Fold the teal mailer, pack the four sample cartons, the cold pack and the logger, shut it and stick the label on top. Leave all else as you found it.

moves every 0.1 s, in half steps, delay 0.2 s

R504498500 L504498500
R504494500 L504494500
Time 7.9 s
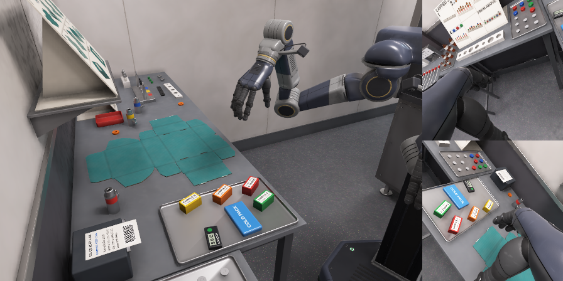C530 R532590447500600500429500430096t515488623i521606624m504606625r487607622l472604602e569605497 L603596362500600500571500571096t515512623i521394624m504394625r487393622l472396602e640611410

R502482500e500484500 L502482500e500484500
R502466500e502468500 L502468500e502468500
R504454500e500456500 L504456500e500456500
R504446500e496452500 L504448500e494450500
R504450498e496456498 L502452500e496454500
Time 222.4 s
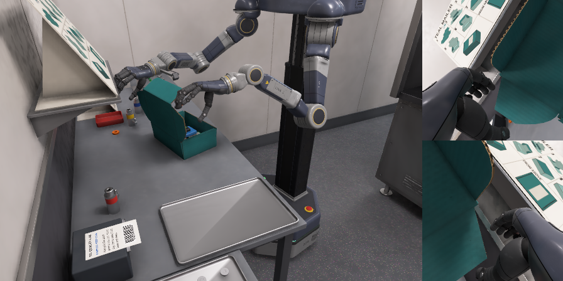C530 R414596511440571463470437429069t515505624i521589625m504589625r487589622l473590609e482596618 L479594455449572453578562509070t515495625i521411626m504411625r488411622l473412610e587617491

L445512445
L470504472
hold
hold
hold
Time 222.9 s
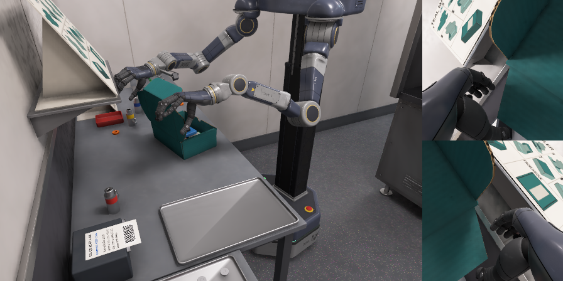C530 R414597510440571463470437429069t515505624i521589625m504589625r487589622l473590609e482596618 L467596442449571451577563511070t515495625i521411626m504411625r488411622l473412610e581612485

L503500499
hold
L501502498
hold
hold
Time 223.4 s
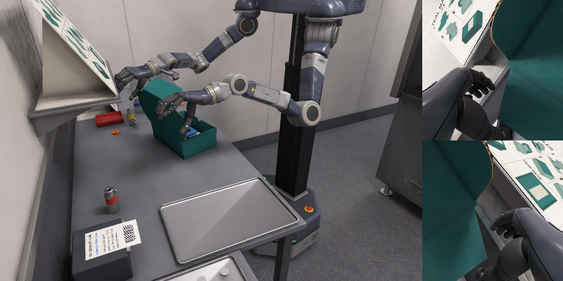C530 R414596510440571463470437429069t515505624i521589625m504589625r487589622l473590609e482596618 L467596442449571451577563511070t515495625i521411626m504411625r488411622l473412610e581612485

R522496496506502499500e496494495 L504494522501498496500
R542494492511504495500e497496491 L505492542502496489500
R549492495512504494500 L508492549503496488500
R549494495512504494500 L510494546502496487500e486496500
R550490488512504494500 L504490551502496487500e478490497
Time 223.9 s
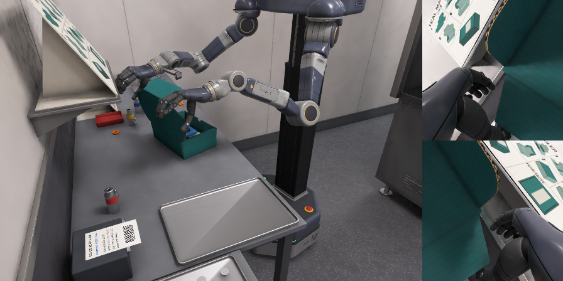C530 R420596510441574467467441426069t514505624i521589625m504589625r487589622l473590609e481596617 L468596448454574451580559513070t514496624i521411626m504411625r488411622l473412610e579612487

R552486480511502495500t508503501 L494486554502496489500t507496501
R551488475t511505501 L489490555t510494501
R542496478497500501500t504502500 L488496545501500503500t504497500
R540500474489498505500t500501500 L487500544499504512500t500499500
R537502474484496509500t498499500 L486500541496504517500t499501500
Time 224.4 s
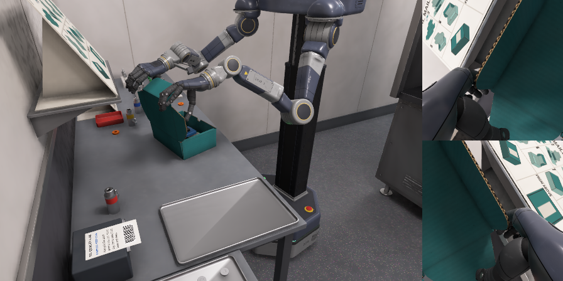C530 R432594506443578475464448422069t516505624i521589625m504589625r487589622l473590609e481596612 L468594460461578451584552516069t516495625i521411626m504411625r488411622l473412610e574611488

R525500485489496505500 L492500526497504512500
hold
hold
hold
R478500536496496499500e500498539 L530498470502502504500
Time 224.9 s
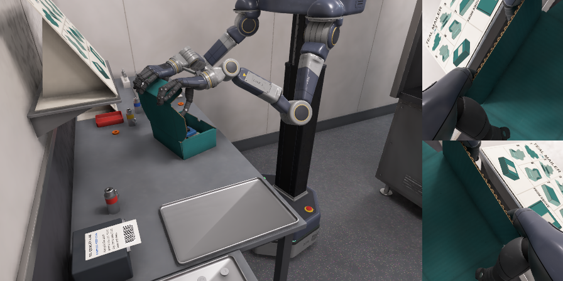C530 R438594502441574467467441426070t515504624i521589625m504589625r487589622l473590609e485600610 L465594467453573451579560513070t516495624i521411626m504411625r488411622l473412610e576614492

R455500569492492497500e500494575 L556498439505506506500
R451500568490488490500e492478579 L553500437512512508500
R457502548489482485500e477454572 L537502446517518507500
R460504531488480482500e466428564 L522504450520520506500
R464504521486480481500e452392559 L512504455522520508500
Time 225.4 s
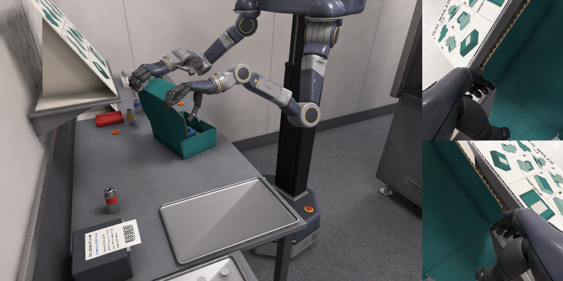C530 R429594513448574458470438427070t515504624i521589625m504589625r487589622l473590609e483596627 L474595456447574459577562512070t516495624i521411626m504411625r488411622l473412610e587615488

R478504507490480483500e447368539 L504502469520516506500
R484502501495486487500e454364514 L498502482514512505500
R483504496495494489500e459356486 L495500487511510502500
R483510493495496489500e466336455 L495502487511510502500e499488484
R481500496494492491500e479332428 L491502484512510503500e498480474
